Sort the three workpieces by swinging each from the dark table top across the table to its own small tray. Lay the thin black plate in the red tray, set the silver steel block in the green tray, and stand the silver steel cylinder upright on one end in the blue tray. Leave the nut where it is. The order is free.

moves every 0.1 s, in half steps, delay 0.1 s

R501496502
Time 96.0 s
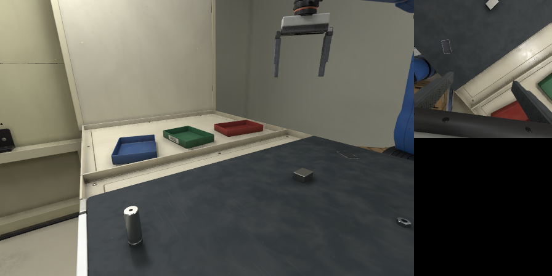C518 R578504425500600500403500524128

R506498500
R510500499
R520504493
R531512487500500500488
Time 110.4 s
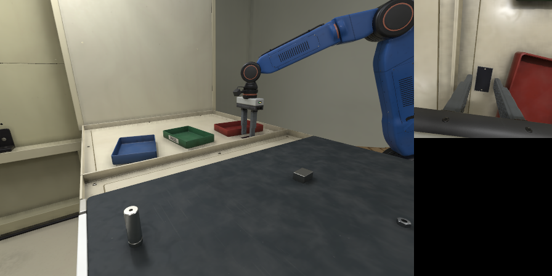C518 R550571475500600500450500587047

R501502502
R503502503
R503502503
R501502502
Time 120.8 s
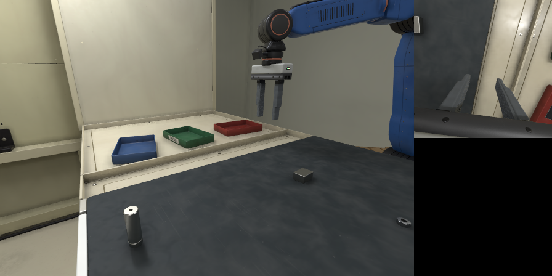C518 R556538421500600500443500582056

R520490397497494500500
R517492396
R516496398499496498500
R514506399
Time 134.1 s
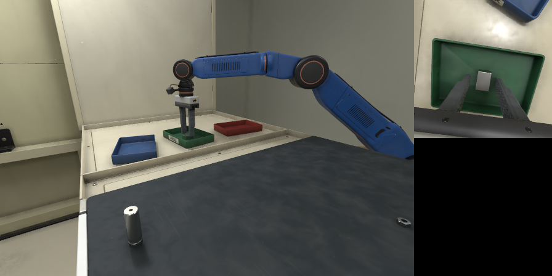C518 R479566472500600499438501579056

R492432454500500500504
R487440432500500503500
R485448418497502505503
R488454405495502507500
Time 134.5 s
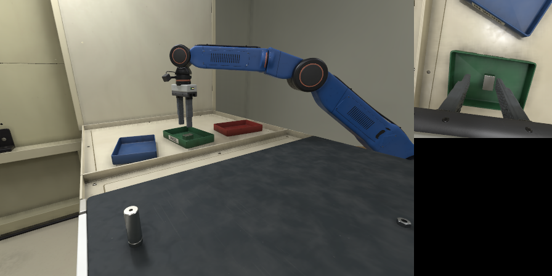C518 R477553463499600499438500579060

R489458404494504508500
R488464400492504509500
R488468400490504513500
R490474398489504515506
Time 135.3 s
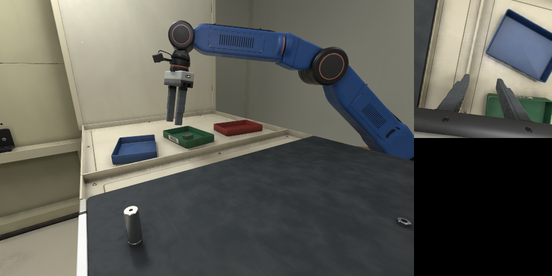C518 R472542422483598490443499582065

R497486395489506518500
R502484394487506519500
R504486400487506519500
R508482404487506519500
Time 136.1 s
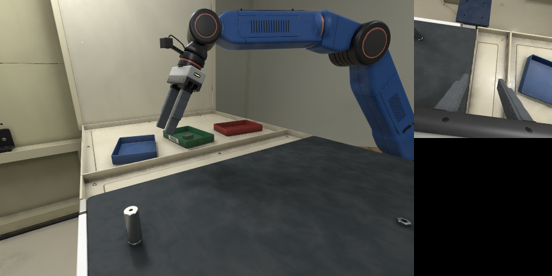C518 R473537380459588478450499587064

R518482401492504512500
R521488401493502511505
R521492404494502508497
R524494401
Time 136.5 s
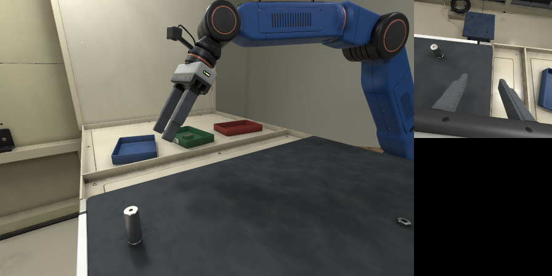C518 R476535360451583474453500588069

R527494401497500503500
R528500403
R526506404
R520522407
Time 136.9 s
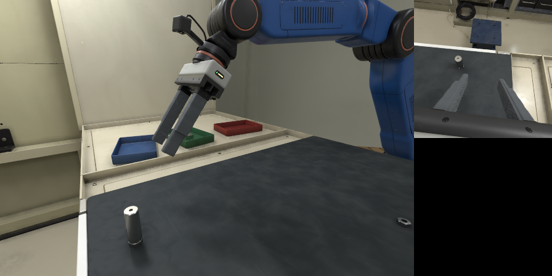C518 R481535339449582473453501589066

R510536416
R490550432
R471556451
R464556467
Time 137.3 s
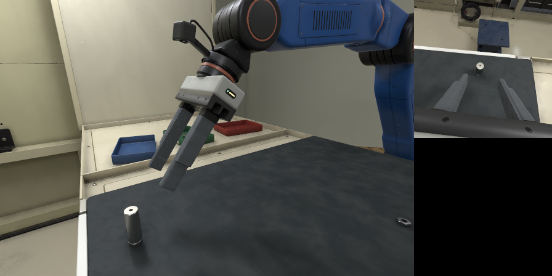C518 R482543322449582473453500588066

R468548475
R476534481
R482528489
R488514495
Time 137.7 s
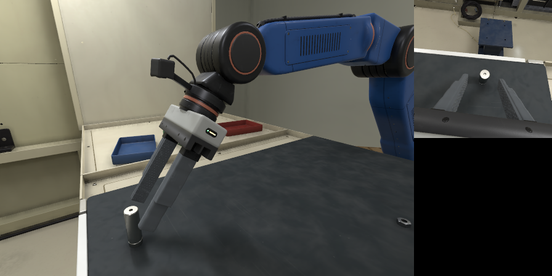C518 R475554316450582473453501588066

R493504498
hold
hold
R501496502
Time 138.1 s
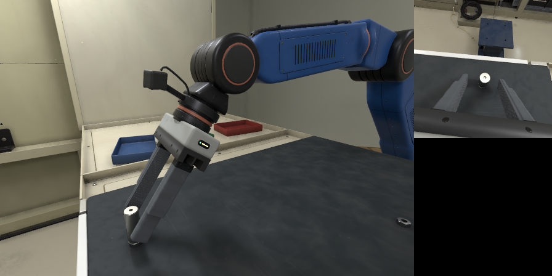C518 R473557315449582473453501588066

hold
R503496500500500500495
R502498499
R497502497
R495508497
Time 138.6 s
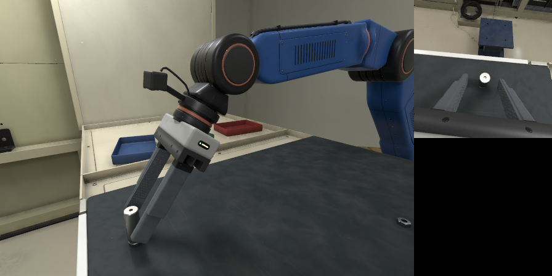C518 R473557315449582473453501588066

R495510497
R495508497500500500495
R495504497
R497500500500500500495
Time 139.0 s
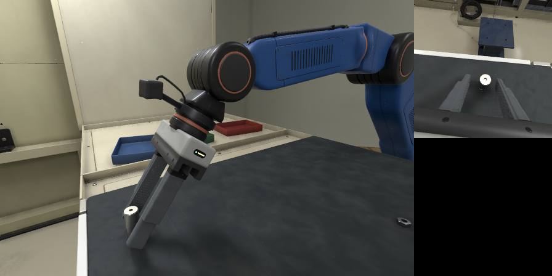C518 R472560314450582473453501588056

R498496501
R500496503498500501495
hold
R501494502501500502494
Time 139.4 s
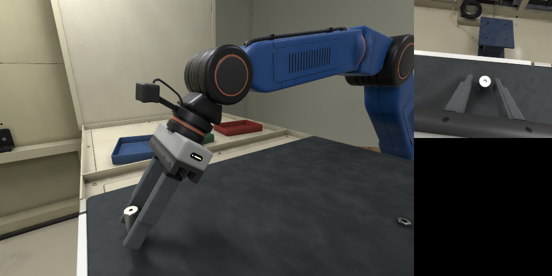C518 R471561314450582472453501588046

hold
R503494500500500500500
hold
hold
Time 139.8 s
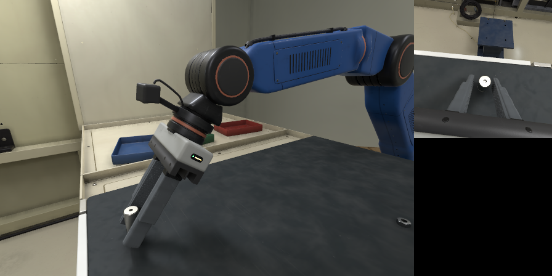C518 R471561314449582473453500588040

hold
hold
hold
R503492500
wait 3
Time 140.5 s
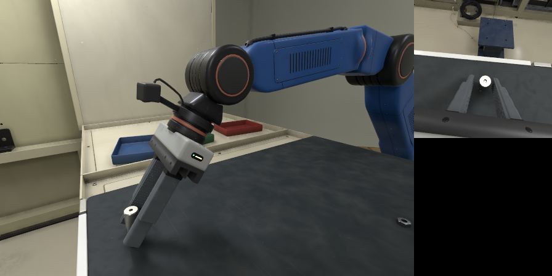C518 R471560314449582473453501588040

R501496502500500500494
R500494503
hold
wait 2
R501496502500500500494
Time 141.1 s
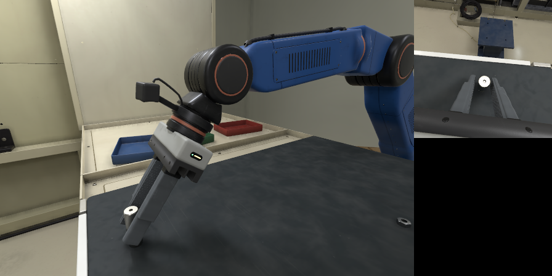C518 R471560314449582473453501588034

hold
R501496502500500500494
R503494500
R503494500498500501494
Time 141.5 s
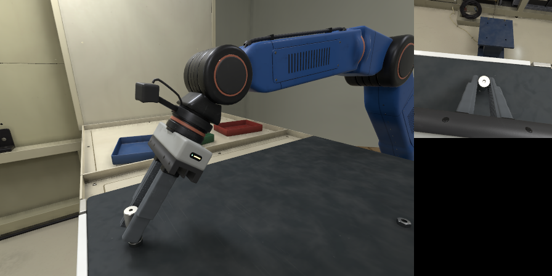C518 R471561314450582473453501588022

hold
hold
R503492503
R503486503
R503476503
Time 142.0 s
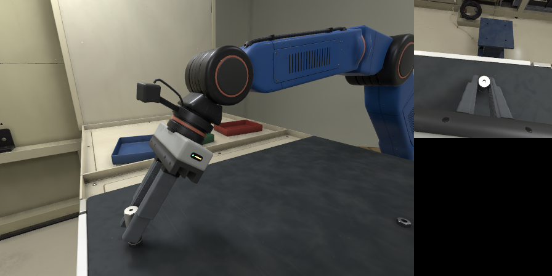C518 R471560314449582472453501588021

R501466504
R495458512500502500500
R487452524500504500500
R478454539500506500500
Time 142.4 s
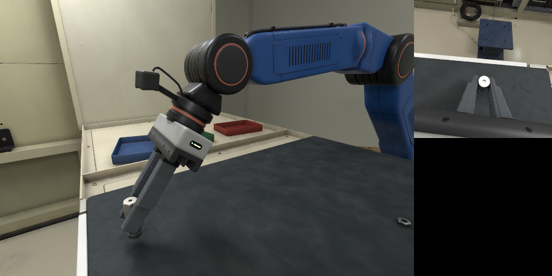C518 R470556315449582473454501589021

R469460553501506502500
R463470565501508502500
R463476571500508500500
R463482574498510501500
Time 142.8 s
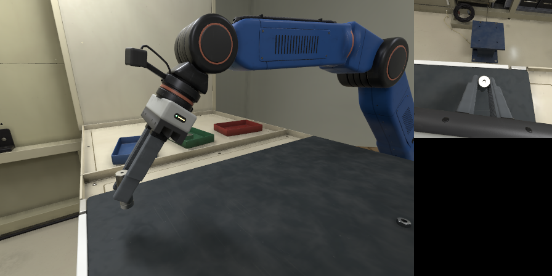C518 R464549325448582475457500590021

R461484578498510501500
R464484578500510500500
R466484581500510500500
R467488578501510502500
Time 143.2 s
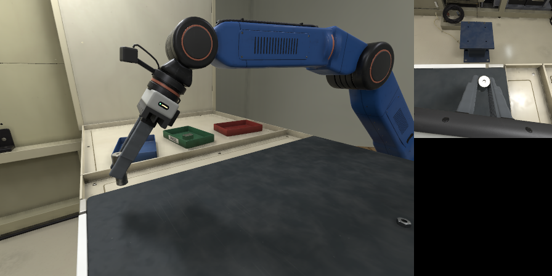C518 R456546340447582478463501593021

R465490579501508502500
R468492580501508502500
R472494584500510500500
R473492583500510500500
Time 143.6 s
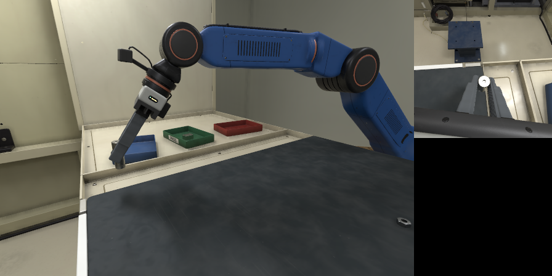C518 R449546356445582482469500595021

R472494581500510500500
R472494581501510502500
R475490582501510502500
R477490585500510500500
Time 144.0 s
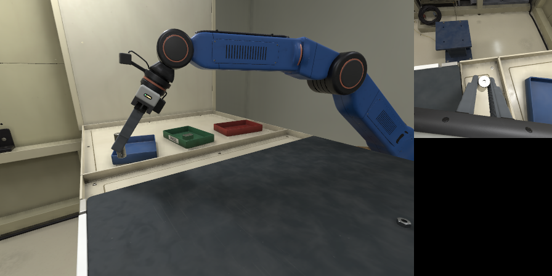C518 R443546373444582486476500597021

R479492586500508500500
R479494586500508500500
R482490586498510501500
R483492585500510500500
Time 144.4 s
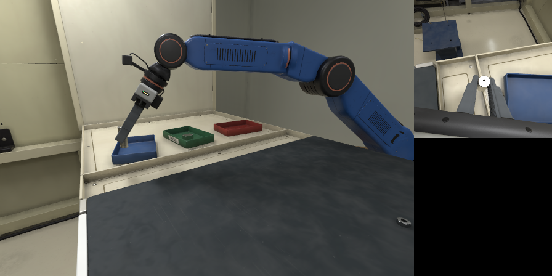C518 R438545390444582489482501598021

R486492585501510502500
R486496585501510502500
R486494585501510502500
R486498585500508500500
